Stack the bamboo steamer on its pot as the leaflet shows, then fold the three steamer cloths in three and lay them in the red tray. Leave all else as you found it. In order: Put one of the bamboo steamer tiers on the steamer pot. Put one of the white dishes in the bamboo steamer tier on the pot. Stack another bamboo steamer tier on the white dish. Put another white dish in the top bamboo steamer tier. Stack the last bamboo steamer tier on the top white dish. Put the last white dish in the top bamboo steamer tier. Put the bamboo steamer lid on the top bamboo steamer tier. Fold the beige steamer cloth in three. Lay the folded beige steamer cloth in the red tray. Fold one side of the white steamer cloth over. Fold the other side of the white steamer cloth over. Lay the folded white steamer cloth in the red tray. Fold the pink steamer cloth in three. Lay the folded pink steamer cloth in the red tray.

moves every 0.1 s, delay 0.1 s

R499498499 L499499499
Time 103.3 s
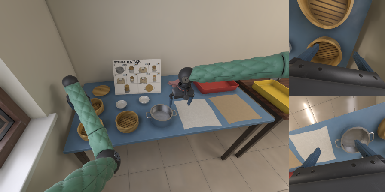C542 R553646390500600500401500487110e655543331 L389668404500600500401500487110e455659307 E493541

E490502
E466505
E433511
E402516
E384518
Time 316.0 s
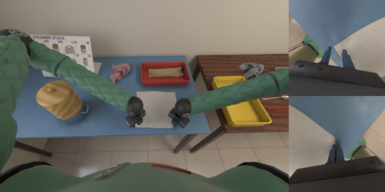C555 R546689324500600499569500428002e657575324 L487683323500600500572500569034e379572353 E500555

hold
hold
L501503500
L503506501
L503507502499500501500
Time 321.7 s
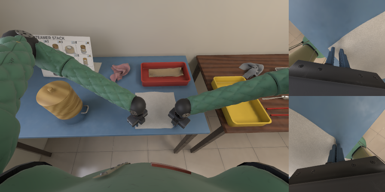C555 R546689324500600499569500428002e657575324 L489686325499600499572501569015e382574354 E500555

L500496500
L500496500500500500511
L500496500
L501496500500500500512
L501495500
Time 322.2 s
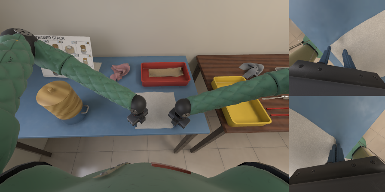C555 R546689324500600499569500428002e657575324 L490684325499600499572502569048e382572355 E500555

L500495500
L499497500
hold
hold
hold
L499503498
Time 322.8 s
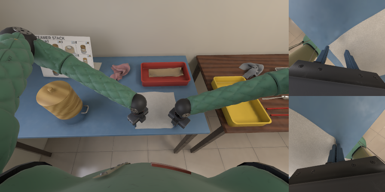C555 R546689324500600500569500428002e657575324 L490682326499600499572502569050e382571355 E500555

L499507496
L499508495
L500507496501500499500
L500507497
L500506497
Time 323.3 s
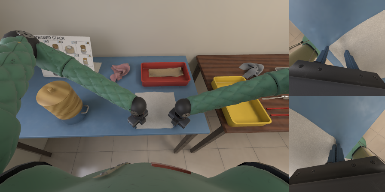C555 R546689324500600499569500428002e657575324 L490686324500600499572501569050e383574355 E500555

L500504498
L499503499
L499503499
L499503499
hold
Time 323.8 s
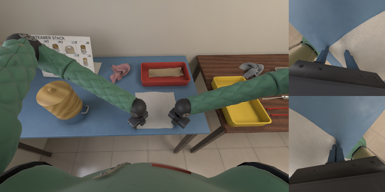C555 R546689324500600500569500428002e657575324 L490689324500600500572500569050e383577354 E500555

L499501499
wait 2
L500501500500500500495
hold
L500501500500500500493
L500501500500500500493
L501501501
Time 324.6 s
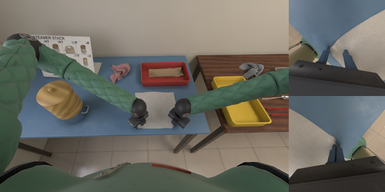C555 R546689324500600500569500428002e657575324 L491689324500600500572500569038e383577354 E500555

L501501501500500500493
hold
L500502500500500500493
L500502501
L500502501500500500495
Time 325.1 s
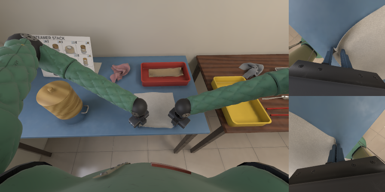C555 R546689324499600500569500428002e657575324 L492689325500600500572500569024e384577355 E500555

L501502501
L501502501500500500495
L501501501
L501501500500500500495
L501501500
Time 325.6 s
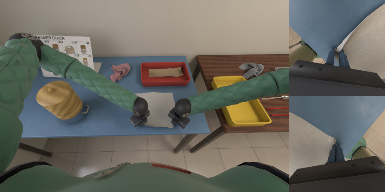C555 R546689324500600500569500428002e657575324 L493689326500600500572500569010e385577355 E500555

L500501501500500500497
L500502501
L500502500
L499502500500500500497
L499502500
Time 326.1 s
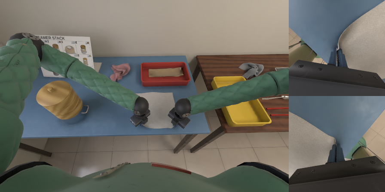C555 R546689324500600500569500428002e657575324 L493689326500600500572500569002e386577356 E500555

hold
hold
L499502499500500500497
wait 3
R500496502499502500500 L499497502499497500500
R500491504498505500500 L499492504498495500500
R500487505497506500500 L499488504498494500500
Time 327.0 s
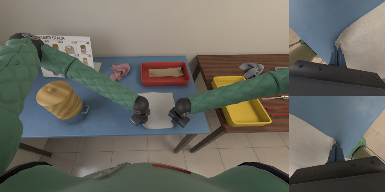C555 R546688325499600499568499426002e657575324 L493688327500600498570501571002e385577355 E500555

R501486505497506499500 L498487504498494500500
R500487505497507499500 L498488504498494500500
R499489505497507499500 L499490504497493500500e497493500
R499490506497508499500e499492504 L499491506496492501500
R499490507497509499500 L500491507496492501500
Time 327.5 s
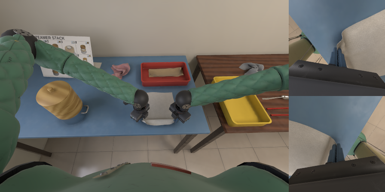C555 R546682328500600493558494419002e658571323 L493682330500600494561505579002e382573354 E500555

R499490509496509499500 L500491508496491501500
R499491508496508499500 L499492508496491501500
R499492509496508499500 L498493508497491501500
R499494509496509499500 L499494509497491501500
R499495510496509499500 L499495509496491502500
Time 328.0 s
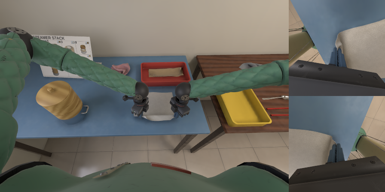C555 R546678334500599485541486410002e658568324 L493678335500599486545513588002e380571353 E500555

R499496510496508498500 L499496508496492502500
R499496511496508498500 L500497509496491501500
R499496512497509498500 L499497510496491501500
R499495512497509498500 L499496510496491502500
R499495511497508499500 L500496509497492502500
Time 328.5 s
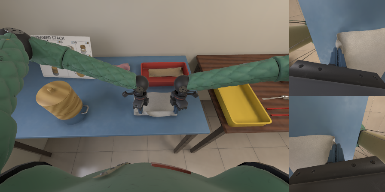C555 R546676340500598478527479406002e657568325 L493677340500598478531521593002e379571353 E500555

R499497506498505499500 L500497505498495501500
hold
R499498499500500500500 L499499498
hold
hold
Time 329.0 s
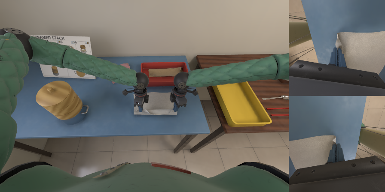C555 R546675342499597476522477405002e656567326 L493676342500597476525524594002e379571353 E500555

hold
hold
R500500500
R500501500e495499505
Re495499505
hold
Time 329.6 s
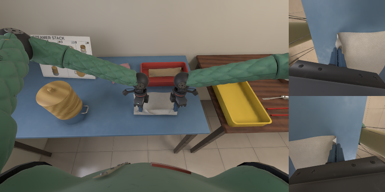C555 R546676343499597476522477405002e656567326 L493676342500597476525524594002e379571353 E500555

hold
hold
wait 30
R499500504498502498500 L497501502498495501500
R499501508495505497500 L496503505495489503500e500503500
R498501510495506497500 L494503505494487503500
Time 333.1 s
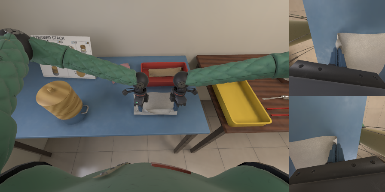C555 R546676344500596474519474405002e655567327 L493677343500596474520526595002e378572353 E500555

R499501510495505497500 L494502505494487503500
R499501509495505497500 L495502504494487503500
R499502509495505497500 L495502504494487503500
R499503509495504497500 L496502503495492502500
R499504509495503498500 L497503504495497501500
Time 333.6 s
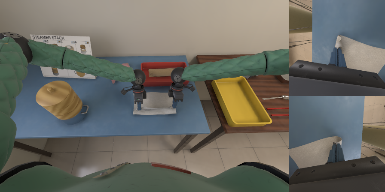C555 R545678349501593464508464407002e651568331 L491679346503593463495537593002e376574351 E500555

R500505509495501498500 L497504504495499501500
R500506509495500498500 L498505505495500500500
R500505507495500499500 L499505504495500500500
R500505506495500499500 L498504503495500500500
R500506507495500499500 L498504503495501500500
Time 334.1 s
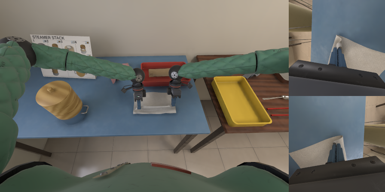C555 R545681355502589454506454412002e646572335 L491682349504588453494547588002e377579350 E500555

R499508507495500499500e485506511 L498506504496501500500
R499509506496499499500e485509510 L499507503496500500500
R500508505497499499500e487510508 L499507503497500500500
R500505501498500499500e490507506
hold
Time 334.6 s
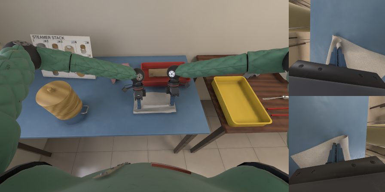C555 R545686358502585447506447415002e641575337 L491685351504585448494553585002e379582350 E500555

R501499499
hold
hold
R501497500500499499514 L498498500499501500515
R501496501500499499515 L498496500
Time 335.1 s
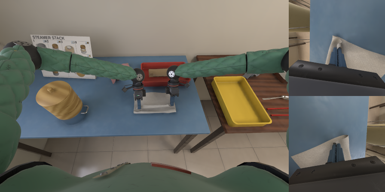C555 R545686358502585447505447415002e641575338 L491685351504585448495552585002e379582350 E500555

R501496500 L498496500500500501500
R500496499500500500509 L499496500501500501517
R500496499 L499496500
R499495501500500500504 L499495501500500500504
R499495506 L499494504
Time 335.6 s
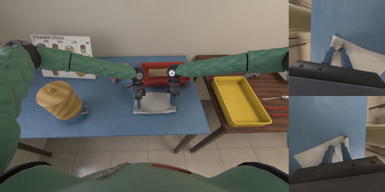C555 R545685358503585447506447415030e641574338 L490684352503585447494553585030e379581350 E500555

R498496510500500500503 L499494509500500499503e505498503
R498495512 L499495511
R498493512500500500503 L499495511500500500503
R499492512501500500500 L499494511501500500500
R499490512504500500500 L498492511504500500500
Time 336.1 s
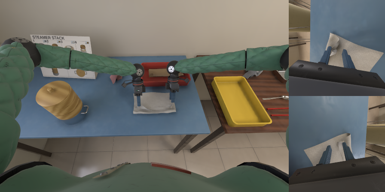C555 R545682365503585447506447416036e640574339 L490681357504585447495553585035e379579351 E500555

R499486514510500500500e499489503 L497488512510500501500
R499483515515500501500e504484500 L497484514515500501500
R500482513518500501500 L497480514517500501500
R500482512518500501500 L497480513517500501500
R499488507511500501500 L499486508511500501500e501485503
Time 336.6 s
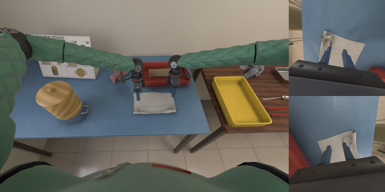C555 R545675372502595468506468405036e643566337 L489674365502595468494532595035e377571351 E500555

hold
hold
hold
R496506503505500500500 L500506506505501500504
R493512506510501500504 L501512512510501500500
